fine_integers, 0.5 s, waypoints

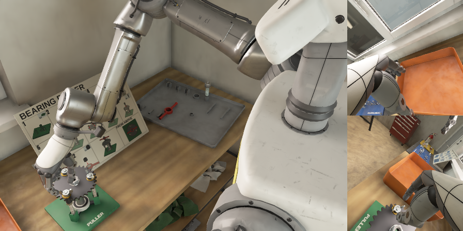R 582 60 181, 0 0 -100, 20 98 0, 18, tips 15 27 134, 17 75 136, 7 47 80, -11 44 71. L 596 375 342, 0 0 -100, -99 -11 0, 104, tips 9 10 133, 25 -112 135, 6 -113 135, -11 -113 131. Base. Camera 88 408 854, 33 -70 -63, -91 -42 0
58173,5970,18084,3193,31218,-54,1791,1465,2696,13443,1673,7537,13584,675,4676,8030,-1082,4363,7111,59567,37526,34156,23392,-20958,-84,10370,877,992,13309,2489,-11245,13485,648,-11259,13531,-1136,-11328,13128,0,0,0

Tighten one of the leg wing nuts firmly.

58202,5878,16537,4081,31117,55,1806,1500,2663,13464,1666,7504,13590,653,4724,8023,-1082,4291,7052,59589,37545,34136,23398,-20962,-95,10370,877,992,13309,2492,-11245,13485,647,-11259,13531,-1140,-11328,13128,12,-19,2
